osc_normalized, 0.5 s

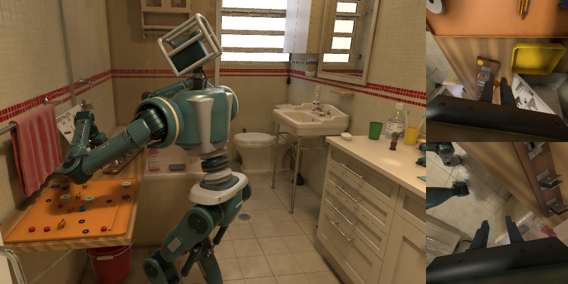R 422 -159 144, 1 -14 -99, 100 6 0, 36. L 492 145 111, 16 -34 -93, 89 45 -1, 15. Base. Camera -644 957 590, 51 -81 -30, -85 -53 2

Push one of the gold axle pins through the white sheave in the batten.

[0.000, 0.000, 0.000, 0.000, 0.000, 0.000, 0.35, 0.087, -0.062, -0.148, 0.000, 0.000, 0.000, 0.84, 0.000, 0.000, 0.000]
